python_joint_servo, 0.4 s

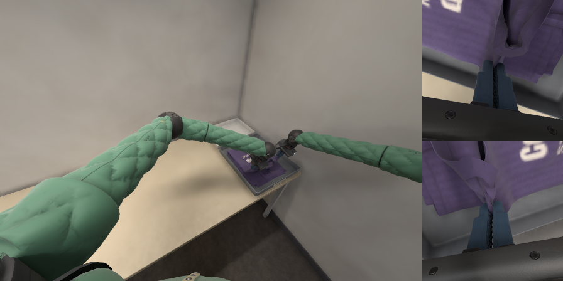R joints 75 50 -100 84 81 -53 -89, 876 -370 100, 20 14 -97, 79 57 24, 4. L joints 78 5 -108 84 66 -76 32, 749 -185 100, 21 13 -97, -79 -56 -24, 3. Torso joints 858. Base. Camera 152 5 825, 75 10 -66, 13 -99 -1
right.servo_j([1.317, 0.877, -1.753, 1.467, 1.420, -0.933, -1.553])
right.gripper.move(0.004)
left.servo_j([1.368, 0.080, -1.888, 1.459, 1.156, -1.332, 0.558])
left.gripper.move(0.003)
torso.move(0.858)
base.move(0.000, 0.000, 0.000)

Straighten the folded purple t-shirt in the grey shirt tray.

right.servo_j([1.317, 0.878, -1.748, 1.468, 1.421, -0.928, -1.554])
right.gripper.move(0.001)
left.servo_j([1.373, 0.083, -1.887, 1.462, 1.154, -1.336, 0.558])
left.gripper.move(0.001)
